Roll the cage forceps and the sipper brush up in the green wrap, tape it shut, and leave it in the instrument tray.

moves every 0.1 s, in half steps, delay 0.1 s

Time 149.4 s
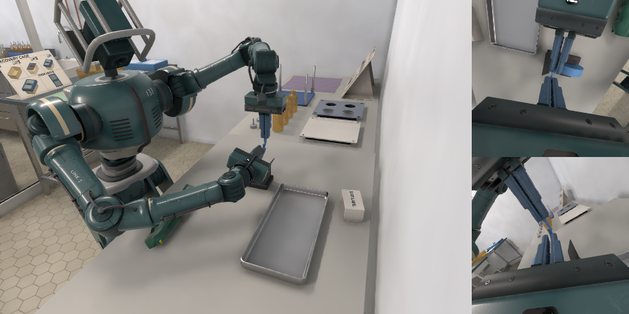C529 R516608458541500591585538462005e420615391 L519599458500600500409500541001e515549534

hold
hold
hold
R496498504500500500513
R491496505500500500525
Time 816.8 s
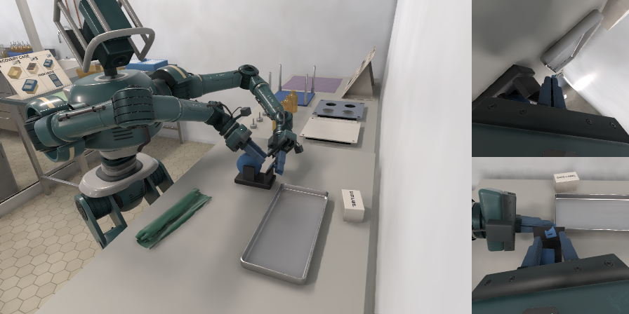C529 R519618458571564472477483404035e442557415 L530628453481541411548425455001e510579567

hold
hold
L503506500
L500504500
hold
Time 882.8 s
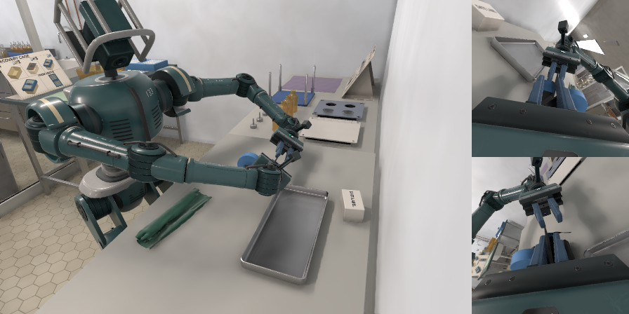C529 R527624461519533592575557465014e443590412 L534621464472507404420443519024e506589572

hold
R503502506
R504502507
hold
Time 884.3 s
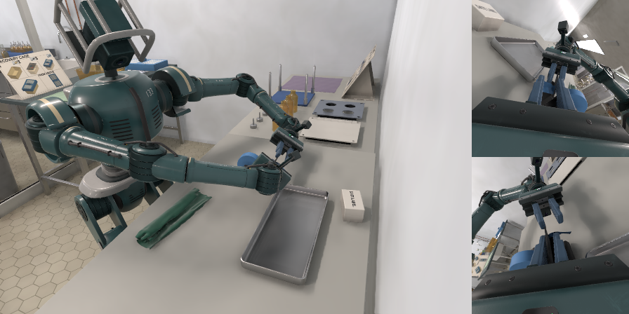C529 R527625462519533593575557465014e443591413 L534621464472507404420443519024e506589572

hold
R504500507
hold
R505500509
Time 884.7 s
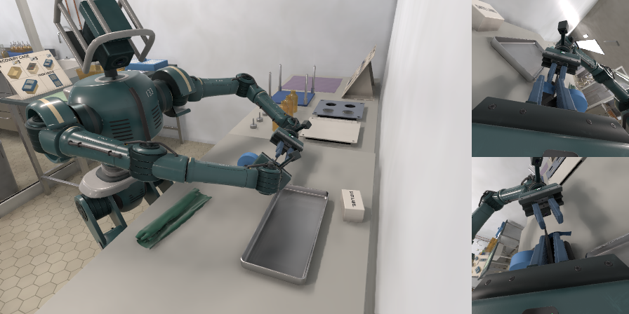C529 R527625463519533593575557465014e443591413 L534621464472507404420443519024e506589572

hold
R504502507
R502502509
R504502510
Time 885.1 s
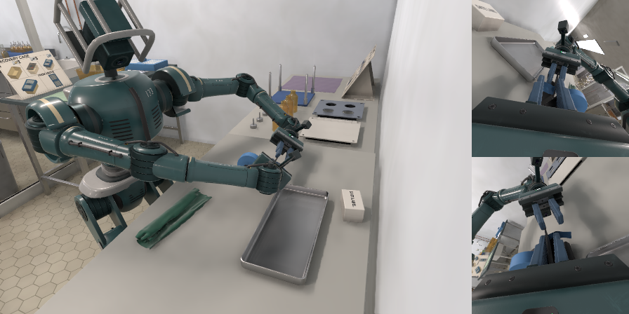C529 R527625463519533593575557465014e443591413 L534621464472507404420443519024e506589572

hold
hold
R505502509
hold
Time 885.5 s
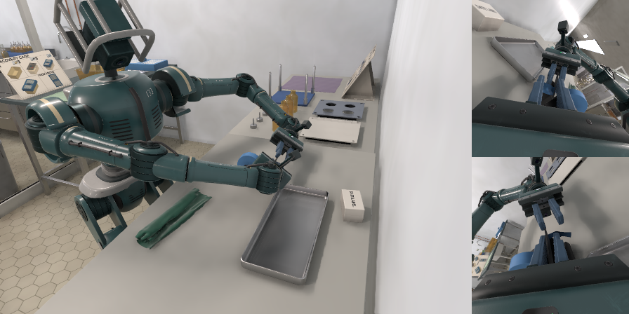C529 R527625463518533593575557465014e444591414 L533621464472507404420443519024e506589572

R504502510
R504502510
hold
R504500507
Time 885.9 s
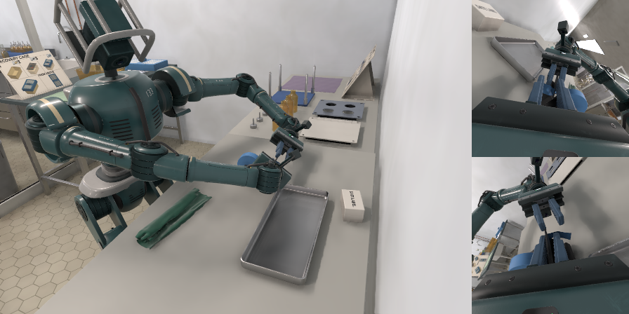C529 R527625464519533593575557465014e444591414 L534621464472507404420443519024e506589572

R505500509
hold
R504502510
hold
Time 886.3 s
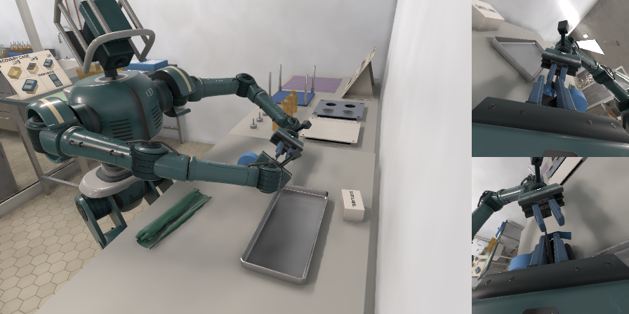C529 R528625465519533593575557465014e444591415 L534621464472507404420443519024e506589572

R504500507
R505500509
hold
hold
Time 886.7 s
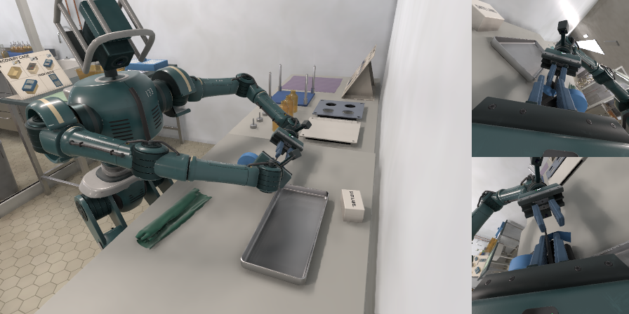C529 R528625465518533592575557465014e444591415 L534621464472507404420443519024e506589572

hold
R501500504
R500500500
R499500496
R497498494500500500497
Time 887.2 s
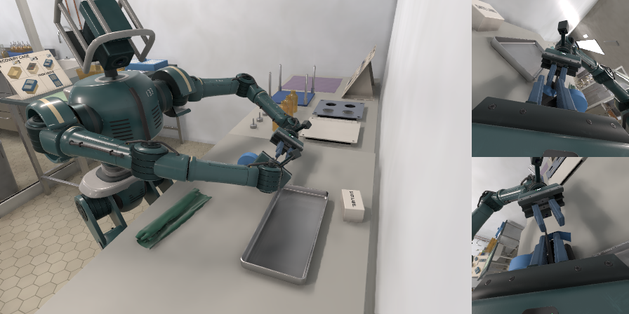C529 R527625465519533593575557465014e444591414 L534621464472507404420443519024e506589572

R497498494500500500496
hold
R500498497500500500497
R499498499
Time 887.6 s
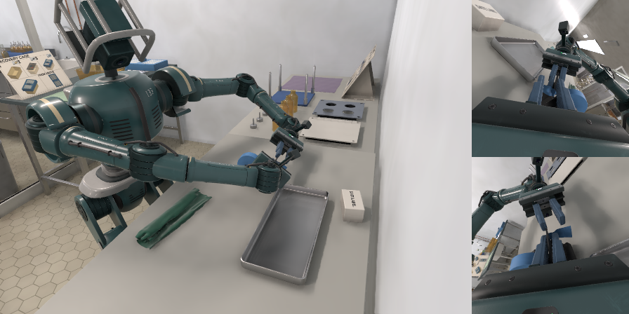C529 R527624464518533593575557465006e443591413 L534621464472507404420443519024e506589572

R500498497 L500500500
hold
R500498500
R499496501
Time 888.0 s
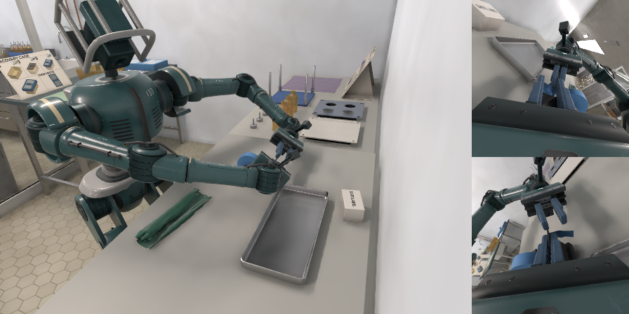C529 R526624464518532593575557466004e443591412 L534621464472507404420443519024e506589572

hold
hold
hold
hold
hold
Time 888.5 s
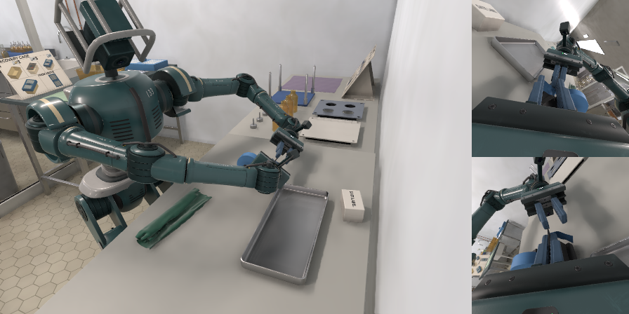C529 R526624464518533593575557466004e442590411 L534621464472507404420443519024e506589572

hold
L503498506
L506496513
L509496516
L508496515503500500500
L507498507514498504500
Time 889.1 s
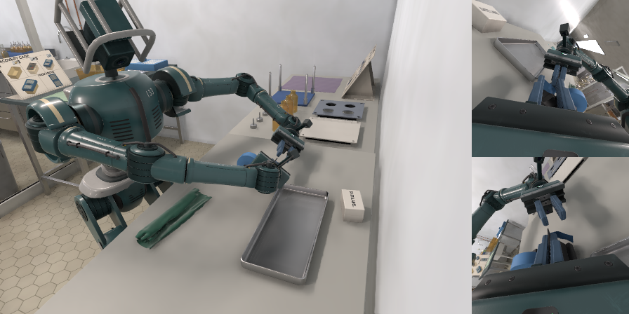C529 R526624464518533593575557466004e442590411 L535621466472508404420443519024e505589573

L504498502526494508505
L503498497535490512500
L503496497535490512500
L503494497535490512500
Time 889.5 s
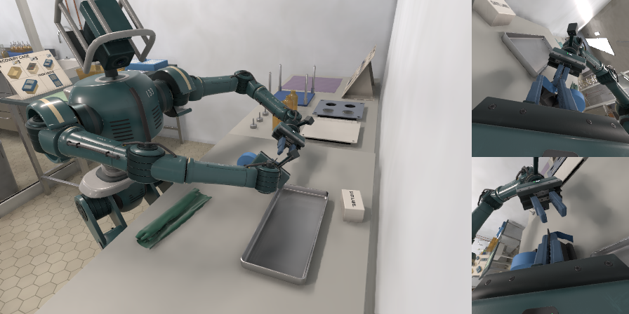C529 R526624464518533593575557466004e443590411 L536620466476524406423436503029e504585575

L503496500535490512500
L503496500535490512500
L501498499535490512500
L501496499536490513500
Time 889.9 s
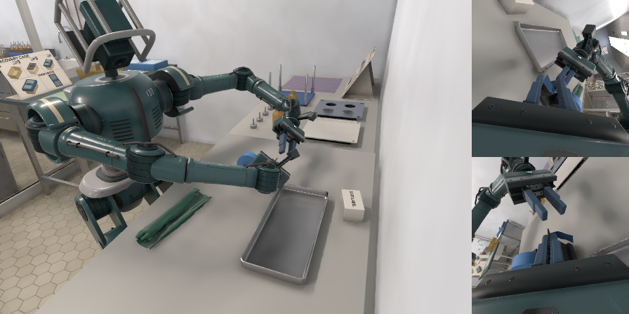C529 R526624464518533593575557466004e442590411 L537620466479545413429432482029e505582574

L501496501536490513500
L503496503535490512500
L503496503535490512500
L501498499532490511500
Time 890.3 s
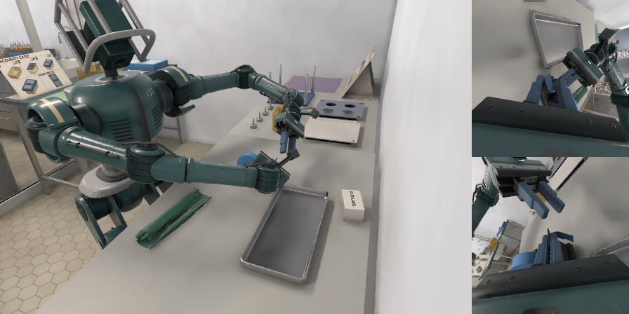C529 R526624464518533593575557466004e442590411 L538619466480564425437434460029e508580570

L500502497531490510500
L499504496531492510500e519482467
L499504496531492510500e520480463
L499504496529492511500e519480461
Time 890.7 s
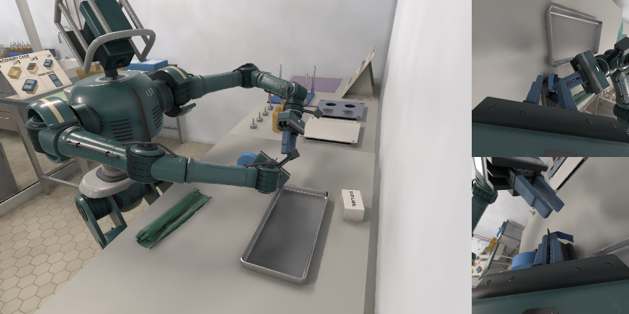C529 R526624464518532593575557466004e443590411 L538620466479577440445440442029e512577563

L497502497529492511500
L499502496531492510500
L497502494531492510500
L496502496529492509500
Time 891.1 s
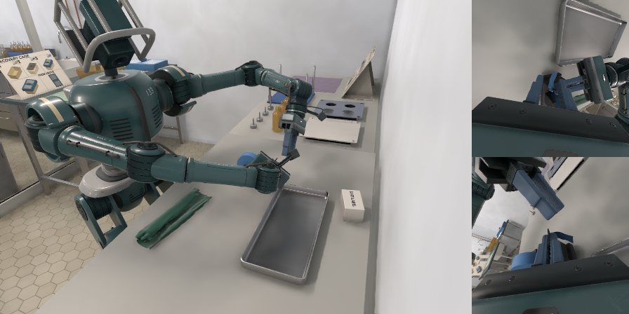C529 R526624464518532593575557466004e443590411 L538621465476587457453450427029e516573554

L497500497529492509500
L499500499531492510500
L499502496529492511500
L499500496529492511500
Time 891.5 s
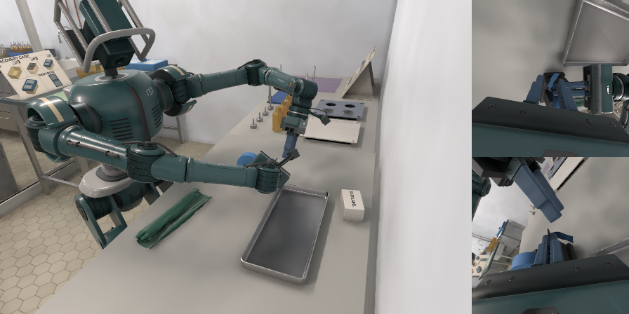C529 R526624464518532593575557466004e443590411 L537621464471592475461465415029e519570544

L497500497528492510500
L499500499518494505500
hold
hold
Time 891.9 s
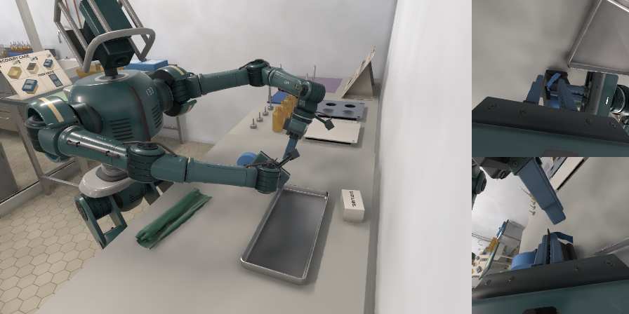C529 R526624464518532593575557466004e443590411 L537621463467594488467476409029e520569537

hold
L497502497504502504500
L493506493507504510500
L493510490508506515500
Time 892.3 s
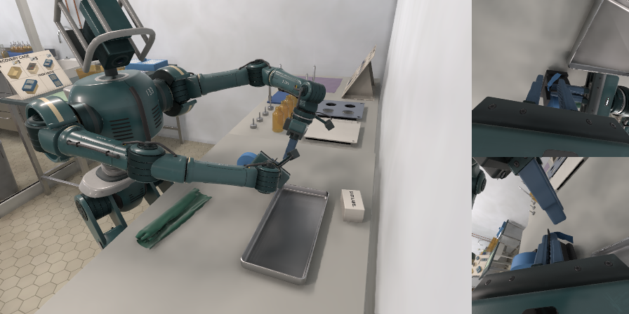C529 R526624464518532593575557466004e443590411 L537622463465593489467477408029e520569534

L493508490508506515500
L495508491509506513500
L493508490509504513500
L493508490508504515500
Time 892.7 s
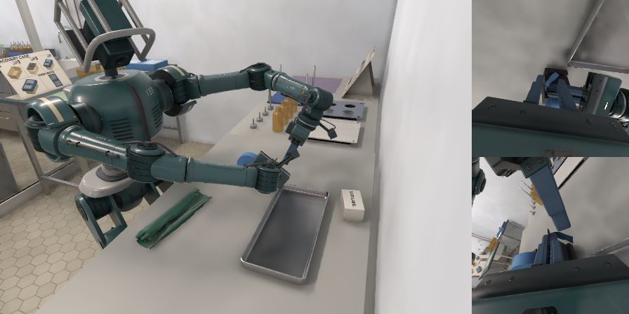C529 R526624464518532593575557466004e443590411 L536624461455589497465479409029e520571526

L492508491506504513500
L493508495504504507500
L493510498503502503500
L493510501
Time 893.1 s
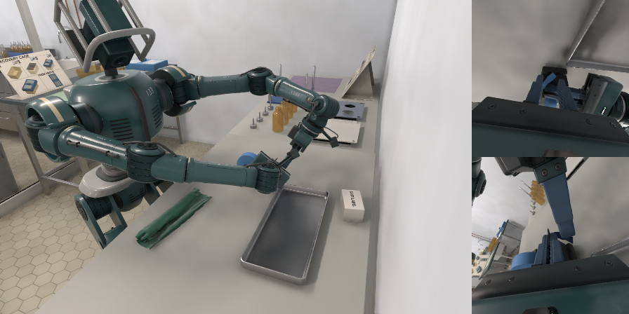C529 R526624464518532593575557466004e443590411 L534626459449586502464480409029e520573521

L493510501
L493510501
L493510501
L493510501
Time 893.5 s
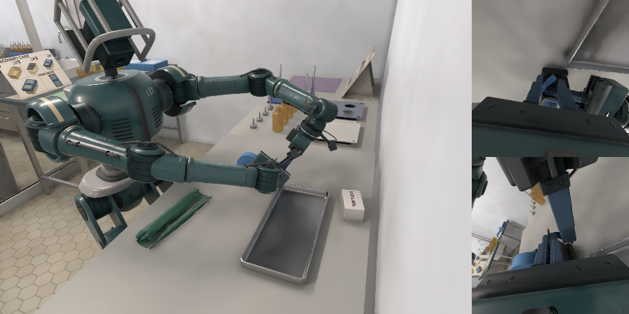C529 R526624464518532593575557466004e443590411 L533628459448586502464481409029e520574522

L493510501
L493512501
L494510500
L496506498
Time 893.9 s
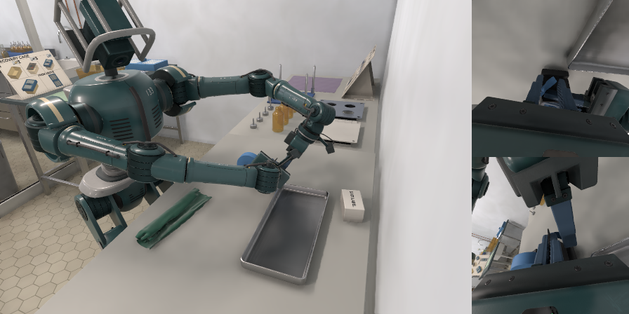C529 R526624464518532593575557466004e443590411 L532630459448586502464481409029e521575522

L497502500
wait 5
L499498501
hold
hold
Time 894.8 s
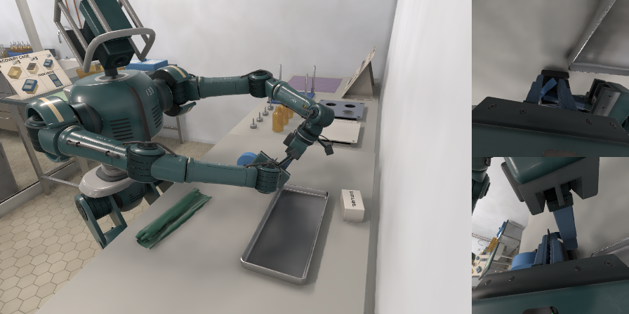C529 R526624464518532593575557466004e443590411 L531631459448586502464481409029e521575523

hold
L500500503500500500497
L500500506
L501500507
L501498507500500500497
L501498507
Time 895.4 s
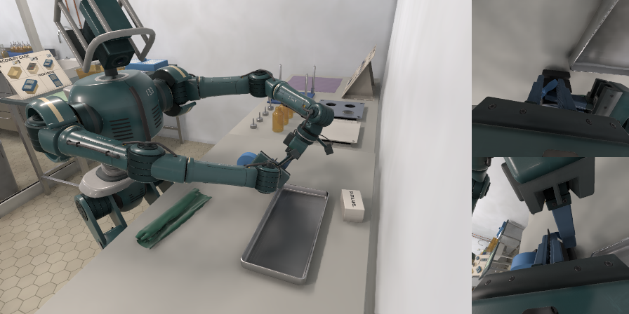C529 R526624464518532593575557466004e443590411 L531631460448586502464481409023e521575523

L501500507500500500497
hold
L501500504500500500497
L503500506
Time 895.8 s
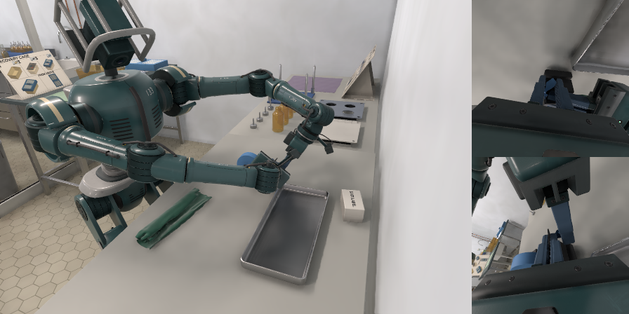C529 R526624464518532593575557466004e443590411 L532631461448586502465481409017e521575524

L503500506499500499497
L501500504
L500498503500500500497
L500498503
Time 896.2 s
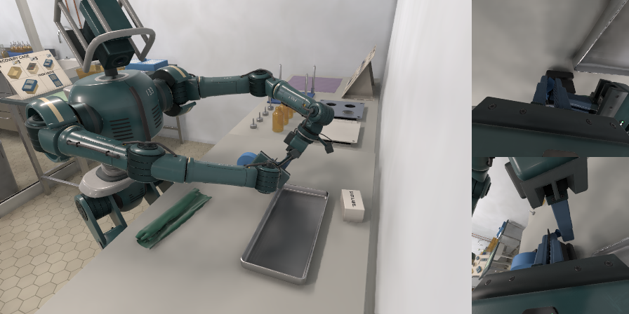C529 R526624464518532593575557466004e443590411 L532631462449586501464480409011e521575525

L499500501500500500497
L499500501
L499500501500500500497
hold
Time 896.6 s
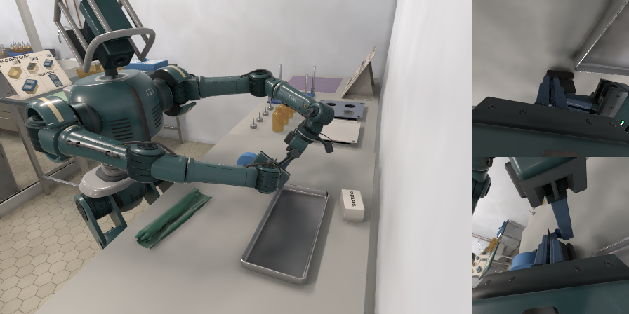C529 R526624464518532593575557466004e443590411 L532631463449586502465480409003e521575525

L499498501500500500505
hold
L499498499500500500497
hold
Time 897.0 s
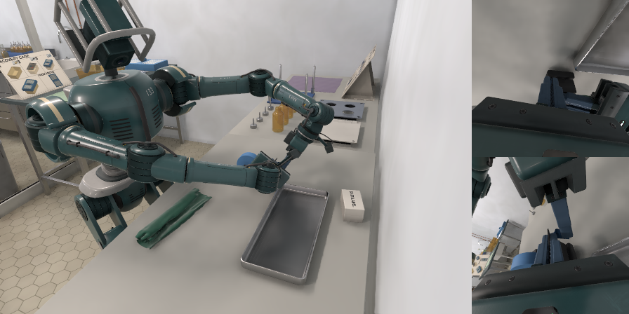C529 R526624464518532593575557466004e443590411 L532631463449586502465481409003e521575525

hold
hold
hold
L499500501500500500506
hold
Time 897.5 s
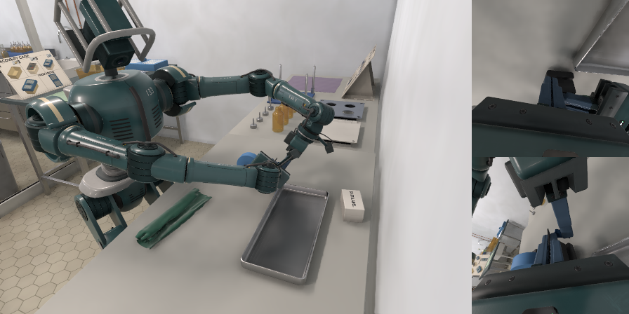C529 R526624464518532593575557466004e443590411 L532631462449586502464481409001e521575525

hold
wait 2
R501498501500502500505
hold
R501500501497502500505
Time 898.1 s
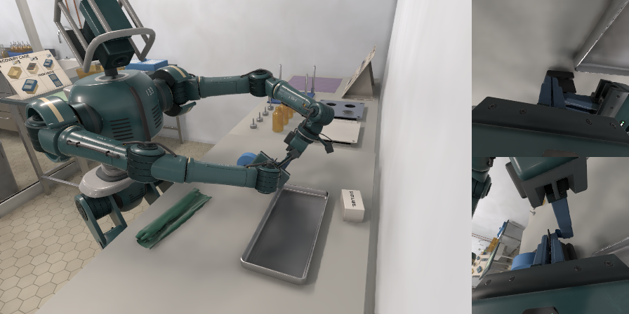C529 R526624464518532593575557466011e443590411 L532631463449586502464481409001e521575525

hold
R500502497499500501503
R500502497500500500500
R499500496
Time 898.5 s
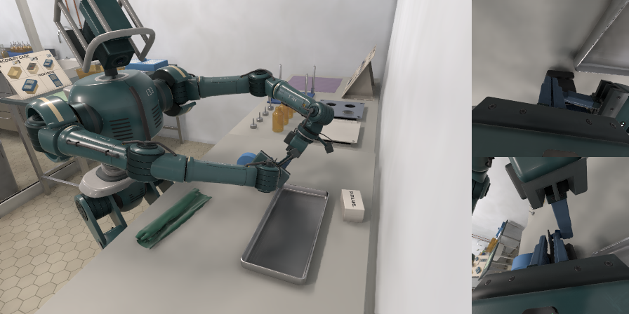C529 R526624464518533593574557465014e443590411 L532631463449586502464481409001e521575525

R498500489
R495500483
R494498481
R494498481
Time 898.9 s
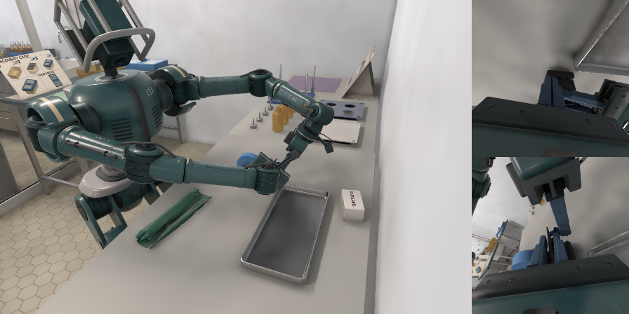C529 R525624461519533593574557465014e442589408 L532631463449586502464481409001e521575525

R494498481
R492500483
R492498483
R494498487
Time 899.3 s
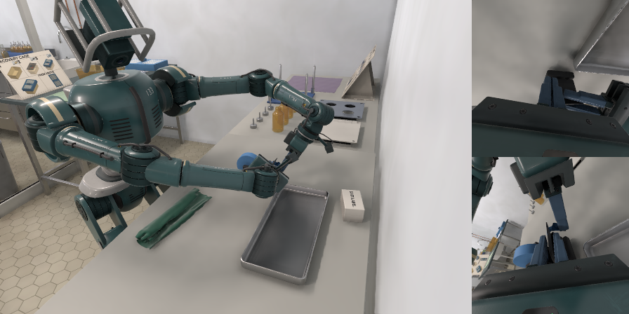C529 R524624457519533593575557465014e440589405 L532631463449586502464481409001e521575525

hold
hold
hold
R500500500500500500497
hold
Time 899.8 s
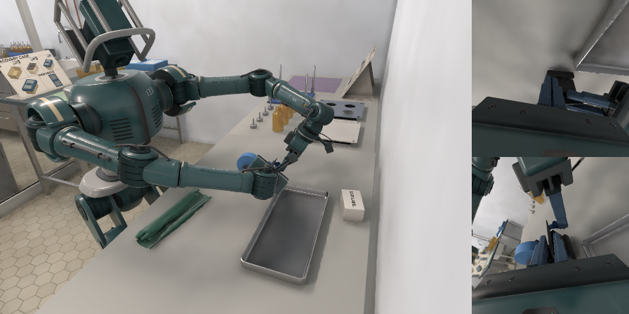C529 R524623456519533593575557465011e440589405 L532631463449586502464481409001e521575525

hold
hold
R500500500500500500497
hold
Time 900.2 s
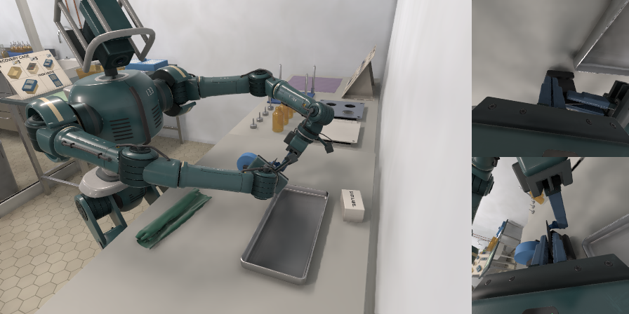C529 R524623456519533593575557465005e440589405 L532631463449586502464481409001e521575525

hold
hold
R499498501500500500497
hold
hold
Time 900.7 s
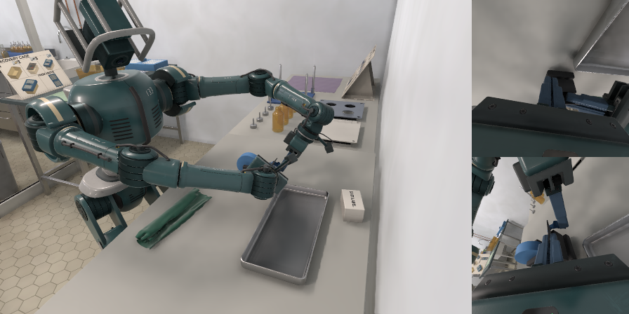C529 R523623456518532593574557466002e440589404 L532631462449586502464481409001e521575525

hold
hold
R501500501497502500506
hold
hold
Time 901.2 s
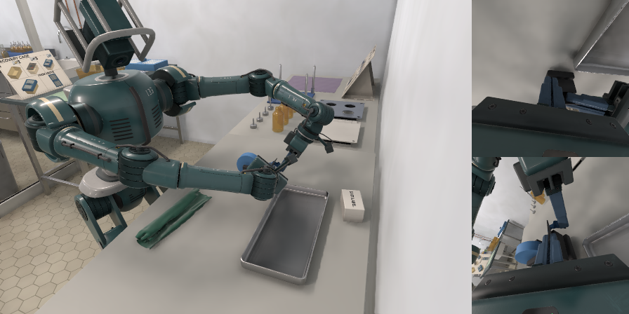C529 R523623456518532593574557466002e440589404 L532631463449586502464481409001e521575525

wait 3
L498498504507490499500
L501498507513480499500
L501498510517476498500
L501498510517478498500
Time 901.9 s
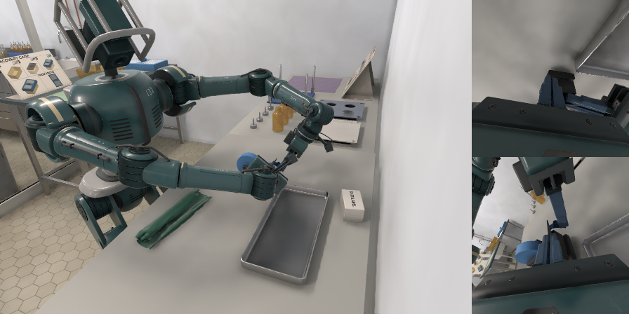C529 R523623456518532593574557465002e440589404 L533631463449586502473486405001e521574526

L501498510517478498500
L502498509517476498500
L502498509517476498500e499488501
L504498510517476498500
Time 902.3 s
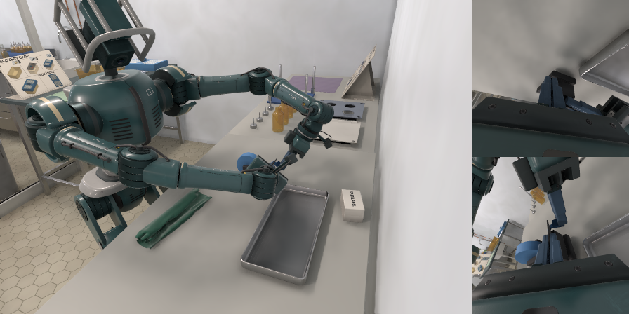C529 R523623456518532593574557465002e440589404 L533630466450586505491500400001e521573526

L501498510517476498500
L500498508516476497500
L500498508516478497500
L501498510516478497500
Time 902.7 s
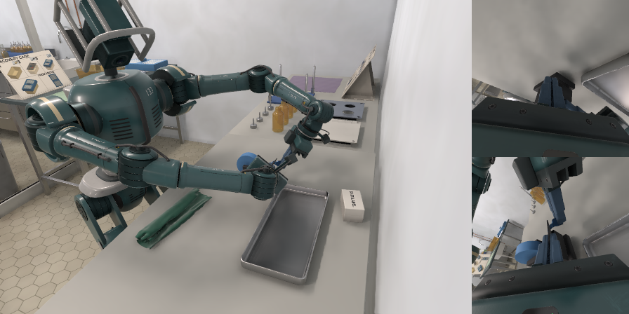C529 R523623456518532593574557465002e440589404 L533630467451587506506511401001e520571527

L498498510517476498500
L498498510517476495500
L500498508517476495500
L500496508516476497500
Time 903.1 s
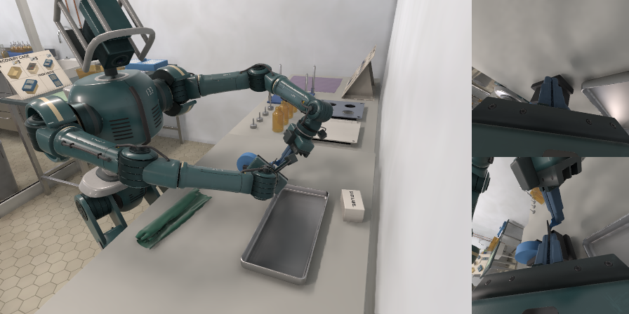C529 R523623456518532593574557465002e440589404 L533630469452587509525523406001e520570528

L497496508516476497500
L497496508516478497500
L495496507516476497500
L495494507516476497500
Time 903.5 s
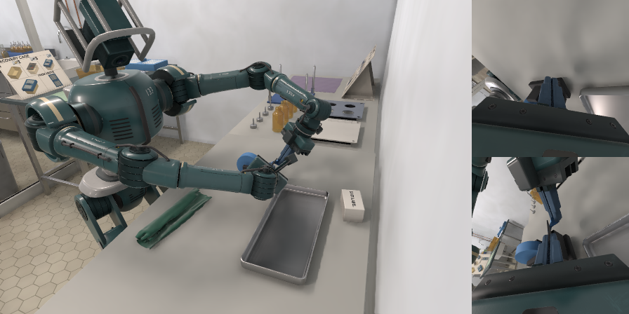C529 R523623456518532593574557465002e440589404 L533629471452587511539532414001e520569529

L495494507517476495500
L497496508517478495500
L497496508516478497500
L497496508514478495500
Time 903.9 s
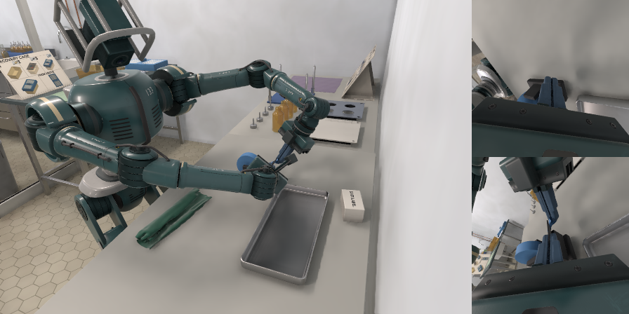C529 R523623456518532593574557465002e440589404 L532628473453587513554540426001e520567529

L498498504510486496500
L500500503504494499500
L500500500
hold
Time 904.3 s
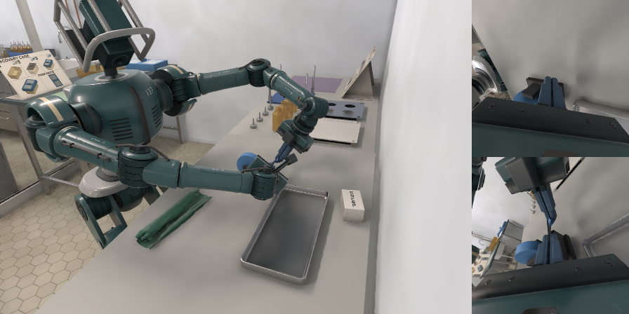C529 R523623456518532593574557465002e440589404 L531628473454587514561543433001e520567530

hold
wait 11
L500498503501496499500
L498496504503492497500
L497494506503490497500
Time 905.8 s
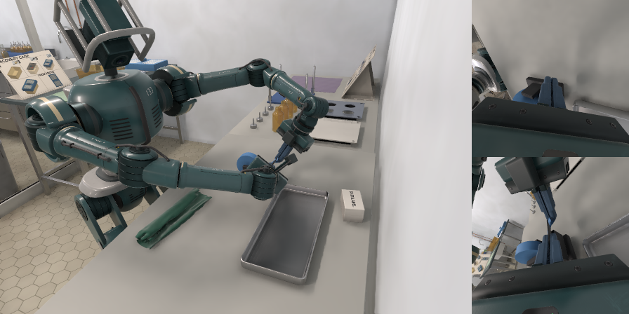C529 R523623456518532593574557465002e440589404 L531627474454588514563543435001e520567530

L498494507504490499500
L498496507504490499500
L497496508504490499500e497488508
L498494510504490496500
